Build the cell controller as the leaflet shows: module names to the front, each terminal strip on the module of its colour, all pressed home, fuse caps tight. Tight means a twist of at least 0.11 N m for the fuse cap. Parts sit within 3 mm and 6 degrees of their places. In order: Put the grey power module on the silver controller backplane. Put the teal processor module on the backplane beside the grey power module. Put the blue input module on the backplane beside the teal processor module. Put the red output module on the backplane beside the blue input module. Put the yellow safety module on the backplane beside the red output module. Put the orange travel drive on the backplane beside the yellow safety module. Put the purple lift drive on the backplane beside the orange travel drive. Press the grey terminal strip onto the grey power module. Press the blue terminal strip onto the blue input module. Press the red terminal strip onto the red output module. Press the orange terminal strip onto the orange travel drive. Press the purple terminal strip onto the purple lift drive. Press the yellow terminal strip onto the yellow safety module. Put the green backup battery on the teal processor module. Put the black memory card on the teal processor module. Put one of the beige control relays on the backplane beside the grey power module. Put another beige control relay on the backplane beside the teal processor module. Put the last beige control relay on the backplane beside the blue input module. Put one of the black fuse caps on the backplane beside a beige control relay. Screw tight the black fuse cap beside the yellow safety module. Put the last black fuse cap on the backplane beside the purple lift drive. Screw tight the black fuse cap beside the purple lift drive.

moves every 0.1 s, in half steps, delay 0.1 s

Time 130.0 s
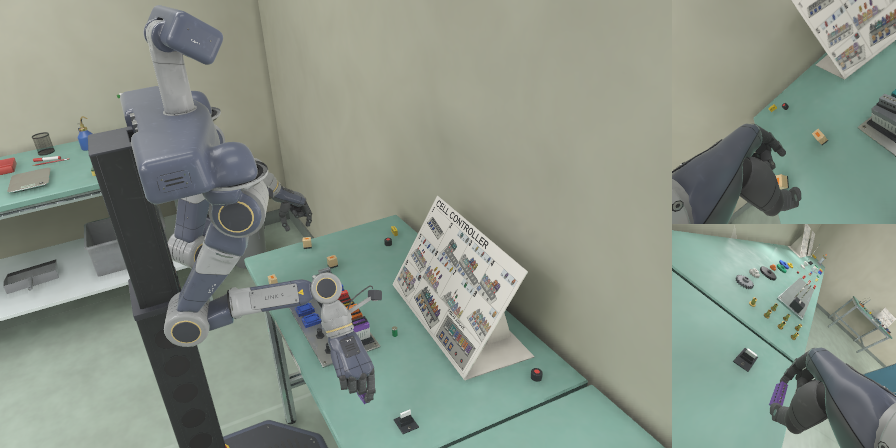C529 R493724473500600499551499414017t515525624i516568625m506545562r490542556l478542551e401678480 L449711632500600500405500470032t515486624i515421626m506457574r490460566l478461559e383688568

R498476588500434500500
R499478590500434500500
R499480590500434500500
R499482590501434502500
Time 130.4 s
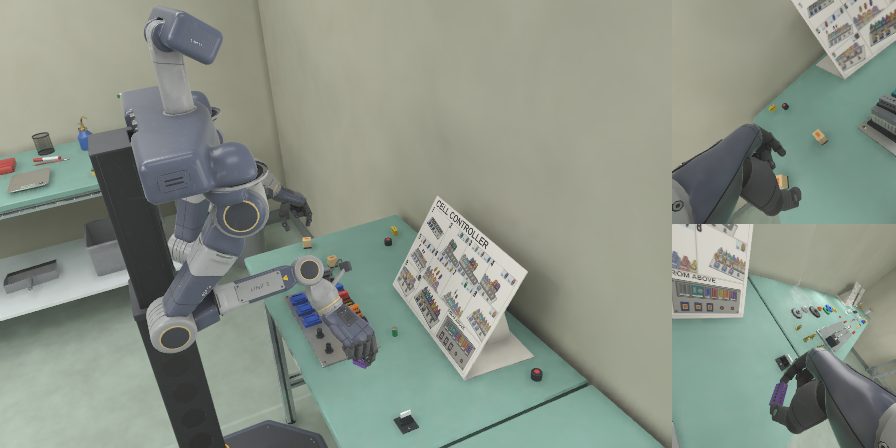C529 R493719490500600499583499444017t515525624i516568625m506545562r490542556l478542551e399676473 L449711632500600500405500470032t515486624i515421626m506457574r490460566l478461559e383688568

R499484590503434500500
R499488590502434499500
R498492588502434499500
R497498584500436500500
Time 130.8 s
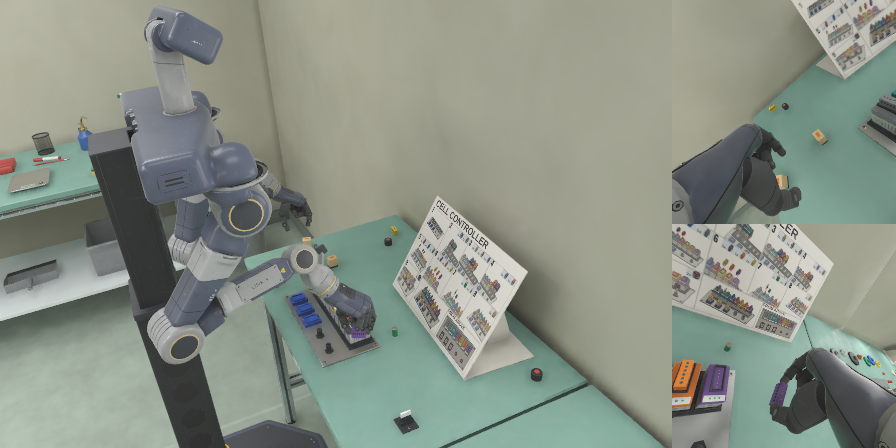C529 R493716512501600499600499498017t515525624i516568625m506545562r490542556l478542551e405679466 L449711632500600500405500470032t515486624i515421626m506457574r490460566l478461559e383688568

R499504580500438500500
R498514568502454499500
R498526548502480499500
R499526528
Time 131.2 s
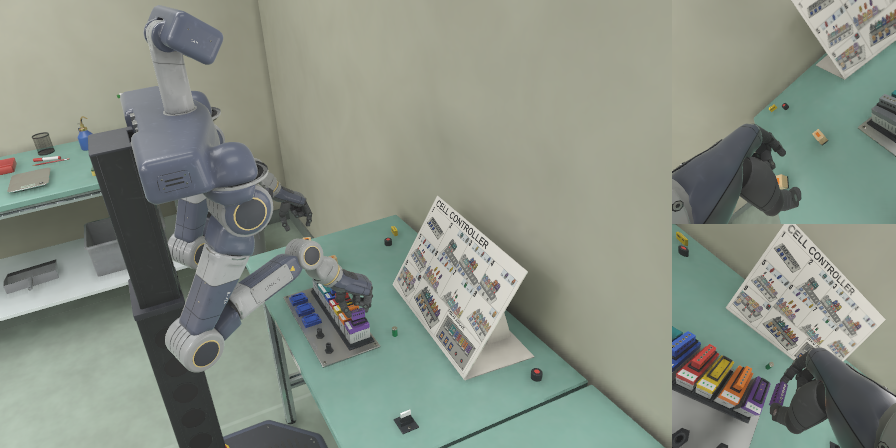C529 R493718529502600499593499536017t515525624i516568625m506545562r490542556l478542551e413683466 L450711632500600500405500470032t515486624i515421626m506457574r490460566l478461559e383688568

R499514508500500500500
hold
R499498498
hold
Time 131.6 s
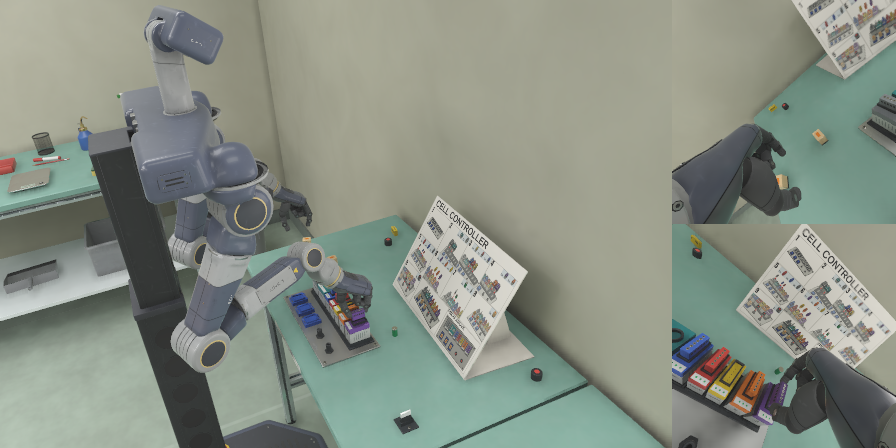C529 R493720531501600499593499536017t515525624i516568625m506545562r490542556l478542551e414683466 L449711632500600500405500470032t515486624i515421626m506457574r490460566l478461559e383688568

Rt503520494r500501500
hold
R499500498
hold
R500502497
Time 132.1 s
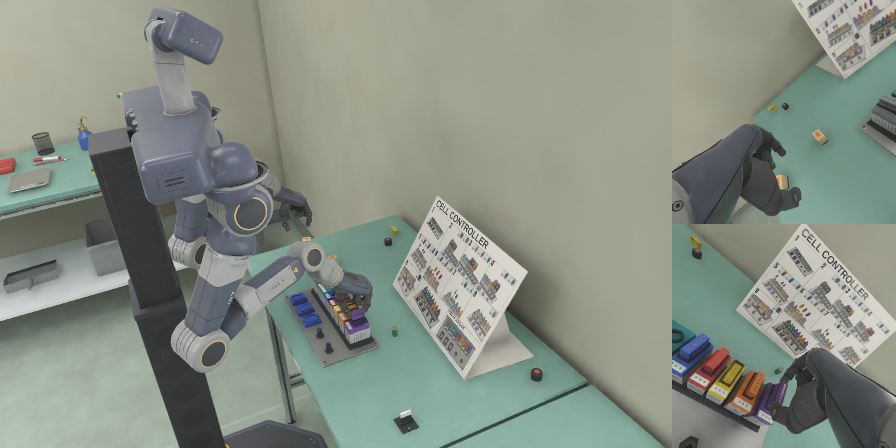C529 R493720531501600499593499536016t516525624i516568625m506545562r490543556l478542551e414683466 L449711632500600500405500470032t515486624i515421626m506457574r490460566l478461559e383688568

R502506493503502500500
R502508493503504500500
hold
hold
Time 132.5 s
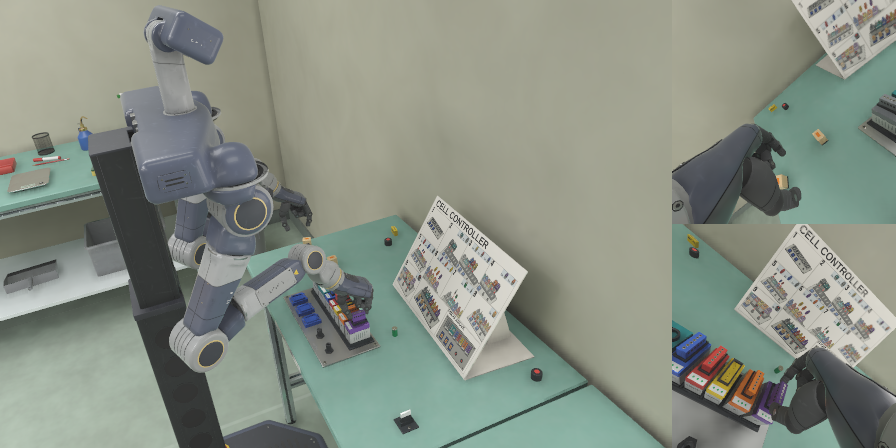C529 R493722530501600500594499535016t516525624i516569625m506545562r490543556l478542551e413683466 L450711632500600500405500470032t515486624i515421626m506457574r490460566l478461559e383688568

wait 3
R500504500500498500500
R500508500498496501500
R499510498498496501500
R497512500
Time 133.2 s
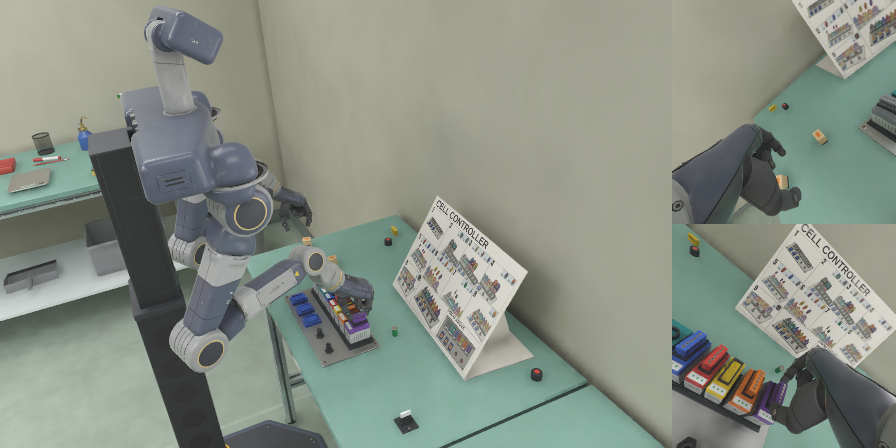C529 R493723530501600499593500536017t516525624i516568625m506545562r490543556l478542551e413683466 L449711632500600500405500470032t515486624i515421626m506457574r490460566l478461559e383688568

R497514500
R500512500
R499512498
hold
